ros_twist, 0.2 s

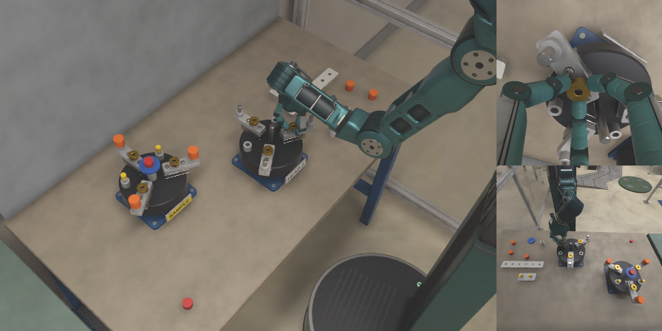R 455 -90 135, 0 0 -100, 21 98 0, 22, tips 0 -20 152, 16 9 152, -17 10 152. Camera 121 824 1221, 28 -53 -80, -88 -47 1

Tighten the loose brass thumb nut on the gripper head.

twist: {linear: {x: -0.003, y: -0.001, z: 0.000}, angular: {x: -0.01, y: -0.01, z: -0.01}}
gripper: {position: 0.009}
thumb: {thumb_x: 0.000, thumb_y: -0.063, thumb_z: 0.029}
index: {index_x: 0.069, index_y: 0.037, index_z: 0.039}
middle: {middle_x: -0.083, middle_y: 0.043, middle_z: 0.044}
